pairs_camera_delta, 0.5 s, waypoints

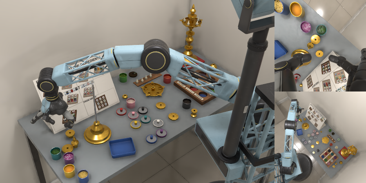R -369 156 1605, 2 74 68, -95 -19 24, 51, tips 0 -38 160, 30 124 157, 0 36 163, -30 124 157. Base. Camera 1284, 0 -78 -63

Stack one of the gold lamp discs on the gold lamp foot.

position x=+21 y=+101 z=+48 rotation rx=-3.6 ry=+9.4 rz=+9.0 grip=+1 thumb thumb_x=+0 thumb_y=-1 thumb_z=+0 index index_x=+0 index_y=-1 index_z=+1 middle middle_x=+0 middle_y=+1 middle_z=+0 ring ring_x=+0 ring_y=+0 ring_z=+0 | base forward=+0 left=+0 turn_left=+0.0
